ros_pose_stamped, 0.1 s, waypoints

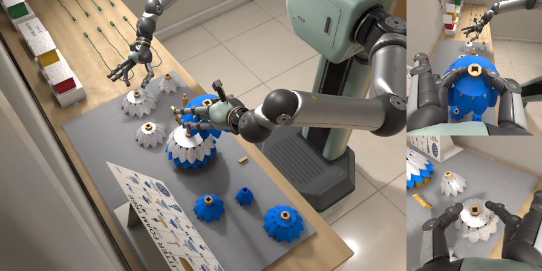R 668 -354 114, 61 62 -50, 71 -70 0, 42, tips 0 -31 145, 23 102 129, 0 29 147, -23 101 130. L 631 123 407, -1 -87 -50, -100 0 1, 22, tips 0 22 144, 23 -89 140, 0 -18 146, -23 -78 145. Base. Camera 1007 752 1236, -30 -53 -80, -84 54 -5
right_pose: {position: {x: 0.6676, y: -0.3535, z: 0.1142}, orientation: {x: -0.799, y: -0.333, z: -0.463, w: 0.192}}
right_gripper: {position: 0.0418}
right_thumb: {thumb_x: 0.0000, thumb_y: -0.0307, thumb_z: 0.1446}
right_index: {index_x: 0.0230, index_y: 0.1022, index_z: 0.1293}
right_middle: {middle_x: 0.0000, middle_y: 0.0289, middle_z: 0.1469}
right_ring: {ring_x: -0.0230, ring_y: 0.1013, ring_z: 0.1304}
left_pose: {position: {x: 0.6310, y: 0.1230, z: 0.4069}, orientation: {x: 0.613, y: -0.612, z: 0.351, w: 0.357}}
left_gripper: {position: 0.0223}
left_thumb: {thumb_x: 0.0000, thumb_y: 0.0216, thumb_z: 0.1444}
left_index: {index_x: 0.0230, index_y: -0.0886, index_z: 0.1403}
left_middle: {middle_x: 0.0000, middle_y: -0.0184, middle_z: 0.1458}
left_ring: {ring_x: -0.0230, ring_y: -0.0780, ring_z: 0.1452}
base: {forward: 0.0000, left: 0.0000, turn_left: 0.000}

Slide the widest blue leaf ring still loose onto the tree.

right_pose: {position: {x: 0.6680, y: -0.3523, z: 0.1139}, orientation: {x: -0.797, y: -0.336, z: -0.462, w: 0.194}}
right_gripper: {position: 0.0416}
right_thumb: {thumb_x: 0.0000, thumb_y: -0.0308, thumb_z: 0.1445}
right_index: {index_x: 0.0230, index_y: 0.1021, index_z: 0.1297}
right_middle: {middle_x: 0.0000, middle_y: 0.0290, middle_z: 0.1469}
right_ring: {ring_x: -0.0230, ring_y: 0.1023, ring_z: 0.1294}
left_pose: {position: {x: 0.6306, y: 0.1248, z: 0.4071}, orientation: {x: 0.613, y: -0.612, z: 0.351, w: 0.357}}
left_gripper: {position: 0.0074}
left_thumb: {thumb_x: 0.0000, thumb_y: 0.0149, thumb_z: 0.1424}
left_index: {index_x: 0.0230, index_y: -0.0886, index_z: 0.1404}
left_middle: {middle_x: 0.0000, middle_y: -0.0096, middle_z: 0.1427}
left_ring: {ring_x: -0.0230, ring_y: -0.0779, ring_z: 0.1453}
base: {forward: 0.0001, left: -0.0002, turn_left: 0.000}
